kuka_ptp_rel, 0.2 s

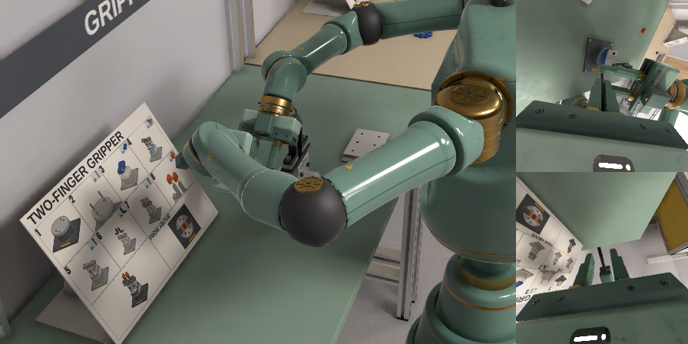R joints 79 5 -84 84 -111 57 -31, 439 183 1050, 1 70 -71, -100 0 -2, 30. L joints 94 66 -99 105 145 -65 41, 439 212 1073, 1 -70 -71, 0 -71 70, 4. Torso joints 397. Base. Camera -87 1283 1923, 35 -74 -58, -92 -39 -6

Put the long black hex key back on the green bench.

R: PTP_REL {A1 0.04, A2 0.00, A3 0.03, A4 -0.10, A5 0.21, A6 0.10, A7 -0.25}
R: GRIP(0.0)
L: GRIP(0.0)
